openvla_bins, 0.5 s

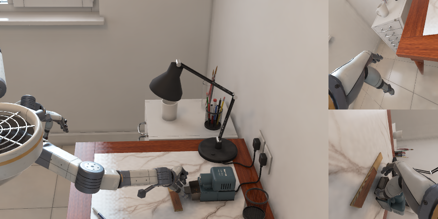R 74 302 1844, 60 61 51, -18 -52 83, 53, tips 15 13 124, 24 81 125, 6 82 125, -10 40 66, -21 39 59. L -469 111 2098, -3 85 53, -65 39 -66, 96, tips 15 12 123, 21 -106 124, 4 -106 125, -13 -107 122, -28 -104 102. Camera 1252, 3 -85 -53

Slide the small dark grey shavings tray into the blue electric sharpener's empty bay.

129 128 128 128 128 128 126 128 130 128 128 127 128 128 126 128 128 128 128 129 127 128 128 128 128 128 128 128 255 128 128 128 128 128 128 128 128 128 128 128 128 128 128 128
